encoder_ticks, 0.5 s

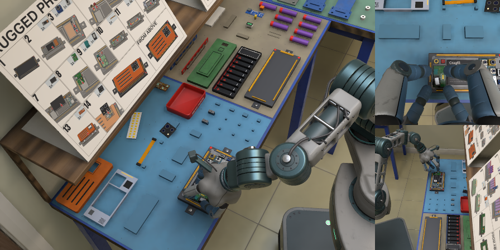R joints 81 -128 28 86 44 47 169, 522 52 66, 45 -21 -87, -85 -39 -35, 37, tips 0 -28 158, 28 0 158, 0 28 157, -28 0 157. Torso joints 464. Base. Camera 434 551 1061, 12 -58 -81, -99 -10 -8
2966,587,2369,3021,2551,2584,3973,37,0,-28,158,28,0,158,0,28,157,-28,0,157,464,0,0,2048

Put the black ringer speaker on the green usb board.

2963,548,2271,3147,2512,2551,3983,10,0,-13,155,12,0,154,0,12,154,-12,0,154,463,0,0,2048
